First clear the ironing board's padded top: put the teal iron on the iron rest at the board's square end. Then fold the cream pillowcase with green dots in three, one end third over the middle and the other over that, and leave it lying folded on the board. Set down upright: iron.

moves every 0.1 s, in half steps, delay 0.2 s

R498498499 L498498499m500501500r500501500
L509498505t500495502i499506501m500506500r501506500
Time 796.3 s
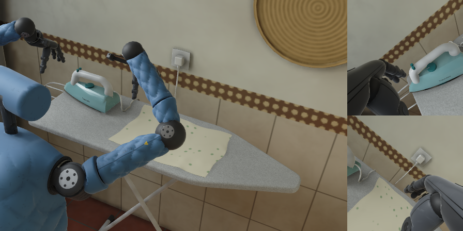C534 R492696587500600500542500591096t517487622i529606624m506607625r482607621e517686506 L397704638500600500458500409096t517513622i529394623m506393625r482393621e315690613

L525502514500502500500t500489502i499511501m500512500r501511500
L547506525500504500500i499511500m500512500r501512500
L567508536500506500500t500489500i499512500m500512500r501512500
L578512544501506498500t500490500i499506500m500506500r501510500
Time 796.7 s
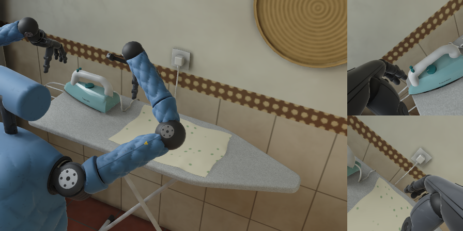C534 R492696587500600500542500591096t517487622i529606624m506607625r482607621e517686506 L401705641500600500457500410086t517505624i528403625m506402625r483402621e318690614

L583512548501506498500t500495500i499506500m500505500r500505500
L581514546503506500500t500496500m500504500r500503500
L574518543503504500500t500495500i500504500m500502500e579508500
L556520533501502498500t501480499i499510500m500505500e558508497
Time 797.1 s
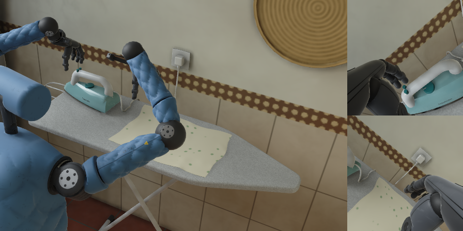C534 R492696587500600500542500591096t517487622i529606624m506607625r482607621e517686506 L419708650500600499453499412066t517495624i527413625m506411625r484413621e333691616

R497496497 L536518520t500499500i500501500m500501500
L518510510i500497500
Lt499509500
hold
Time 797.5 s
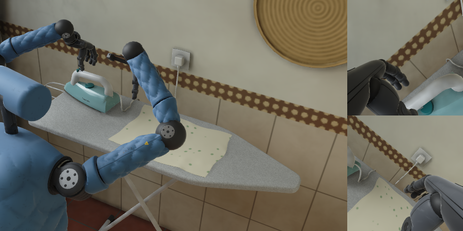C534 R492696587500600500542500591096t517487622i529606624m506607625r482607621e517686506 L430712657500600500452500413053t517486624i527418625m506415625r484414621e346692616

hold
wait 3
L495496496
hold
hold
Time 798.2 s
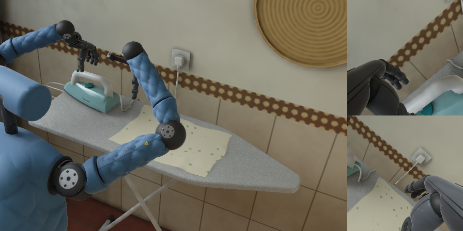C534 R492696587500600500542500591096t517487622i529606624m506607625r482607621e517686506 L431713657500600500452500412061t517492624i527415625m506414625r484414621e347692616

hold
L499512502
L500526503
L499540504500502500500
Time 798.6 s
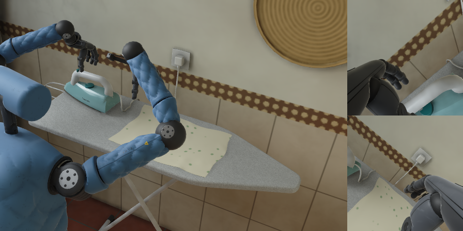C534 R492696587500600500542500591096t517487622i529606624m506607625r482607621e517686506 L430713657500600500452500412061t517492624i527415625m506414625r484414621e347692616

L500544503
L500544500
L498538499
L498530499
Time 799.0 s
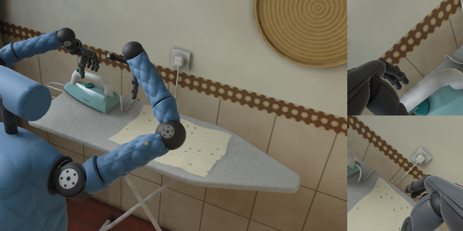C534 R492696587500600500542500591096t517487622i529606624m506607625r482607621e517686506 L431722658500600500451500413061t517492624i527415625m506414625r484414621e345696618

L498522499
hold
L497500497
hold
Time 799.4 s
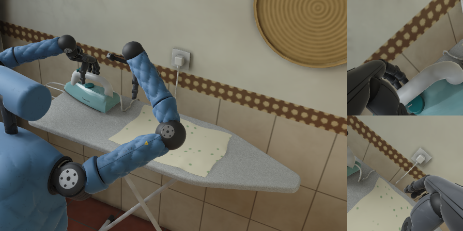C534 R492696587500600500542500591096t517487622i529606624m506607625r482607621e517686506 L431729658500600500451500413061t517492624i527415625m506414625r484414621e344700619

Lt500495500i499505500m500505500r500505500
L498498499
Li500505500m500505500r500505500
Lt500496500i500505500m500505500r500505500
Lt500496500i500505500m500505500r500505500
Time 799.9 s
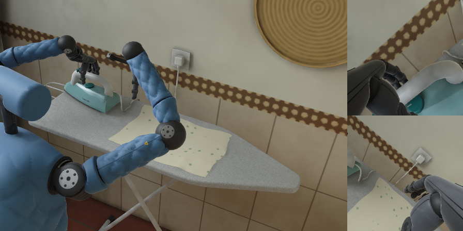C534 R492696587500600500542500591096t517487622i529606624m506607625r482607621e517686506 L431729658500600500451500413054t517489624i527418625m506418625r484418621e344701619

Li500505500m500505500r500505500
Lt500496500i500505500m500505500r500505500
Lt500496500i500505500m500505500r500505500
Lt500496500i500505500m500505500r500505500
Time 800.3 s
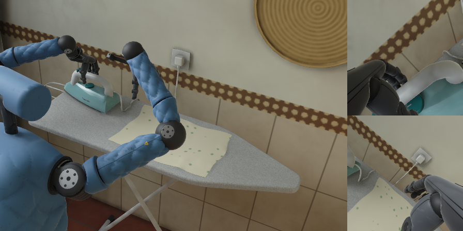C534 R492696587500600500542500591096t517487622i529606624m506607625r482607621e517686506 L431729658500600500451500413044t517485624i526424625m506424625r485423621e344701619

Lt500495500i500505500m500505500r500505500
Lt500495500i500505500m500505500r500505500
Lt500495500i500505500m500505500r500505500
Lt500495500i500505500m500505500r500505500
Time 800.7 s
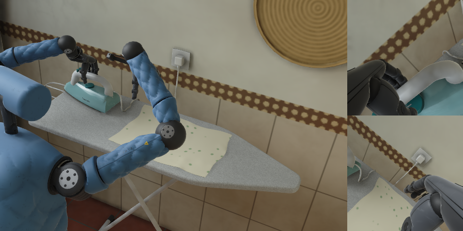C534 R492696587500600500542500591096t517487622i529606624m506607625r482607621e517686506 L431729658500600500451500413033t517480624i526431625m506430625r485430621e344701619

Lt500494500i500505500m500505500r500505500
Lt500494500i500505500m500505500r500500499
Lt500494500i500503500m500505500r500499499
Lt500494500i500500499m500500499
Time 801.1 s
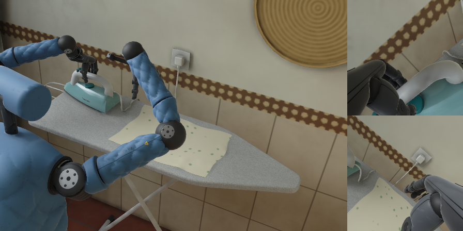C534 R492696587500600500542500591096t517487622i529606624m506607625r482607621e517686506 L431729658500600500451500413021t517474624i525437625m506436625r486435622e344701619

Lt500492497i500506498m500503498
Lt502479492i499514495m500507497r500502500
Lt504468485i498521492m500512495r500504499
Lt505466484i498522491m500512495r500505499
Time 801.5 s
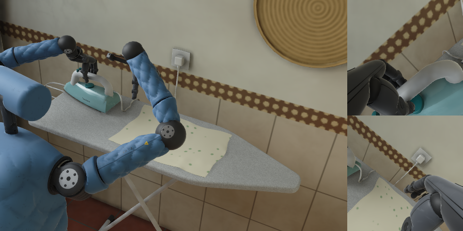C534 R492696587500600500542500591096t517487622i529606624m506607625r482607621e517686506 L431729658500600500451500413015t517469624i525437625m506438625r486433621e344701619

Lr500505499
Lt505470485
Lr500505499
Lr500505498
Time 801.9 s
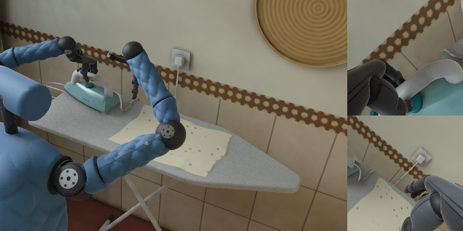C534 R492696587500600500542500591096t517487622i529606624m506607625r482607621e517686506 L431730658500600500451500413007t516464622i525441624m506441624r486435621e344701619

hold
hold
L498468496e511482494
L497448497
L487440497500508500500
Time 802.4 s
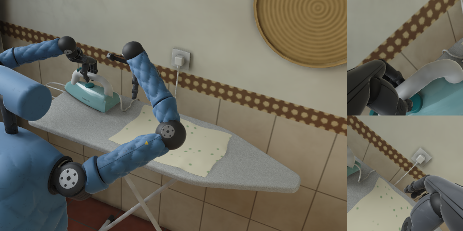C534 R492696587500600500542500591096t517487622i529606624m506607625r482607621e517686506 L431730658500600500451500413006t516464622i525441624m506442624r486436620e344701619

L477444496500518500500
L460460500500526500500
L452476501500534500500t506471487m500508496
L449486501500538500500
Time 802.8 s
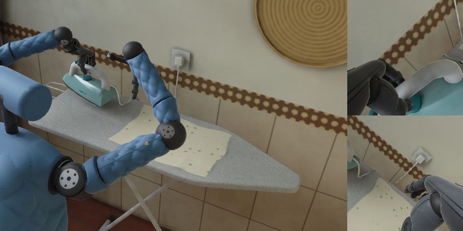C534 R492696587500600500542500591096t517487622i529606624m506607625r482607621e517686506 L428720658500600500443500418006t517464621i525440624m506442624r486437620e342697618

L450486499500538500500
L450484499501538498500
L450484499500538500500t503471486i498523490r500501500e466510500
L449484498500538500500
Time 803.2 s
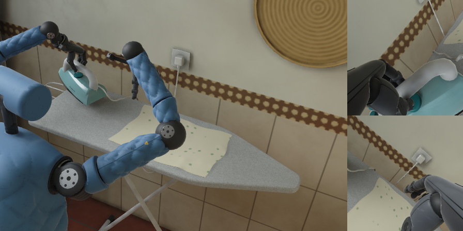C534 R492696587500600500542500591096t517487622i529606624m506607625r482607621e517686506 L417719659500600500423500436006t519464622i525439624m506443623r486439619e332700620

L449484498500540500500
L449488498500540500500t501471486m500505497r500501500
L449488501498540499500
L448488500500540500500
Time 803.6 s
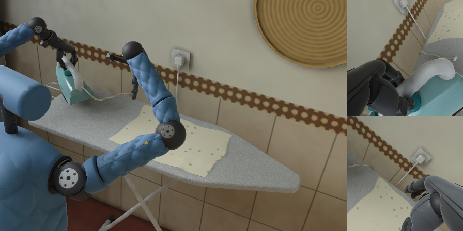C534 R492696587500600500542500591096t517487622i529606624m506607625r482607621e517686506 L406718660500600500409500460005t520464622i525439624m506444623r486440619e323703620

L445490500499540502500
L442492500499540502500t502472486m500506497r500503499
L440494499500538500500
L440496499500538500500
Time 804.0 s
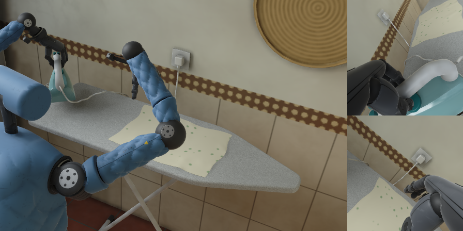C534 R492696587500600500542500591096t517487622i529606624m506607625r482607621e517686506 L395718661500600500401500487005t518464622i525440624m506444623r486440620e319707620

L440496499500538500500
L442496500502538501500
L442494500502538501500e507492498
L446494498500536500500e510488501
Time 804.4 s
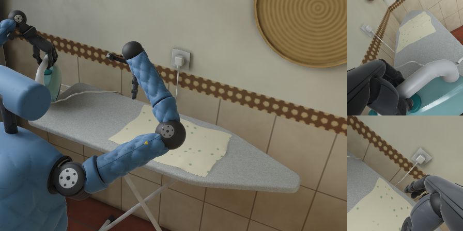C534 R492696587500600500542500591096t517487622i529606624m506607625r482607621e517686506 L382719662500600500401500515005t518463622i525440624m506443623r486440620e316709620

L452498498500532500500t502472487r500503499
L467514498500522503500
L483526496502512501500
L491532495500506500500
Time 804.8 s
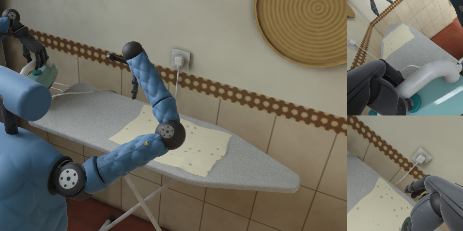C534 R492696588500600500542500591096t517487622i529606624m506607625r482607621e517686506 L371721663500600500408500539005t517463621i525440624m506443623r486440620e315709620

L498524496
L501508496
L500494494t503473488m500505498r500505498
hold
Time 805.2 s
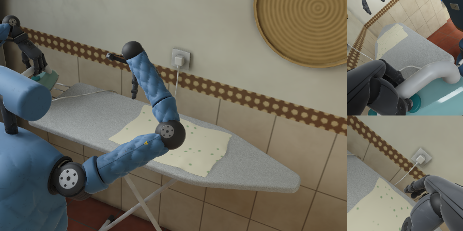C534 R492696587500600500542500591096t517487622i529606624m506607625r482607621e517686506 L369729663500600500409500542005t517463621i525440624m506443623r486440620e313713620

hold
hold
hold
L502490494
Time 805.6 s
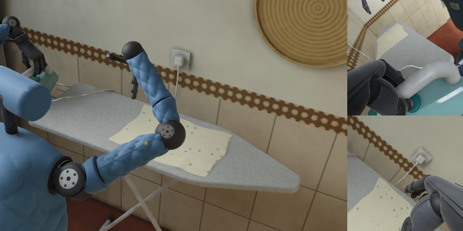C534 R492696587500600500542500591096t517487622i529606624m506607625r482607621e517686506 L369729663500600500409500542005t516463622i525440624m506443623r486440620e312714620

L504488493
hold
hold
hold
L500490494
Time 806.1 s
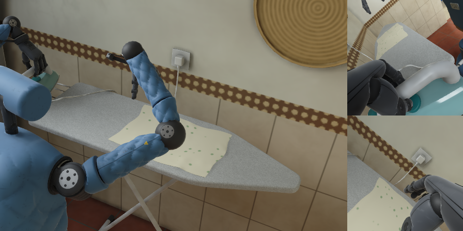C534 R492696587500600500542500591096t517487622i529606624m506607625r482607621e517686506 L370729663500600499409500542005t516463622i525440624m506443623r486440620e312714620

L500494494
L500498494
L500500497
L500500497
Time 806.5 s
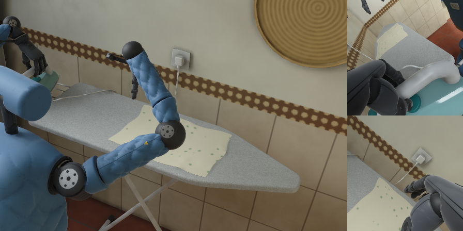C534 R492696587500600500542500591096t517487622i529606624m506607625r482607621e517686506 L370730663500600500409500542005t516463622i525440624m506443623r486440620e312714620

L500500494
L500500494t504473488r500506498
L500500494
L498502496
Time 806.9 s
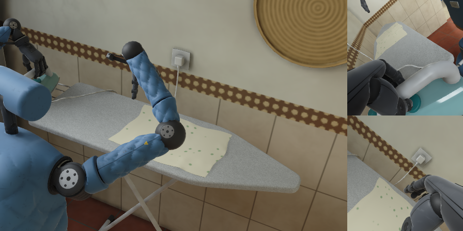C534 R492696587500600500542500591096t517487622i529606624m506607625r482607621e517686506 L370732663500600500409500542005t516463622i525440624m506443623r486440620e311715620

L498504496
L498504496i498521491m500504498r500507497
L498504496
L498504496
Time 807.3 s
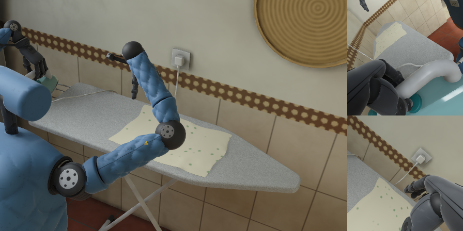C534 R492696587500600500542500591096t517487622i529606624m506607625r482607621e517686506 L370734663500600499409500542004t516463621i525441623m506444623r486441620e311717620

L497506495
L497510495t505475489m500501500
L498488496
Lt505478491i499518493m500503498r500505498
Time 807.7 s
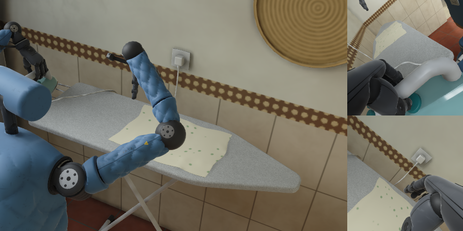C534 R492696587500600500542500591096t517487622i529606624m506607625r482607621e517686506 L370736663500600500409500542000t516461621i524443623m506447622r486443619e310717620

hold
L500490494
hold
hold
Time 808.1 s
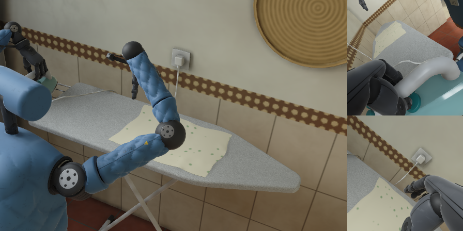C534 R492696588500600500542500591096t517487622i529606624m506607625r482607621e517686506 L370736663500600499409500542000t517461621i524443623m506448621r487444618e311717620

L500496494501500498500t503483493i499515494m500501499r500504498
Lt501494498i500505498m500501500r500501499
L497494495t500501500i500499500m500499500r500499500
Lt500501500i500499500m500499500r500499500
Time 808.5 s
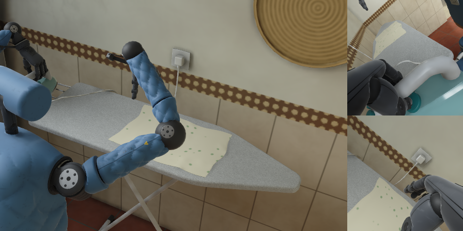C534 R492696587500600500542500591096t517487622i529606624m506607625r482607621e517686506 L370736663500600500409500542000t517461621i524442623m506448621r487444618e310718620

Lt500501500i500499500m500498500r500498500
Lt500502500i500499500m500497500r500498500
Lt500506500i500495500m500492500r499494500
Lt500516501i501487500m500482501r499491501
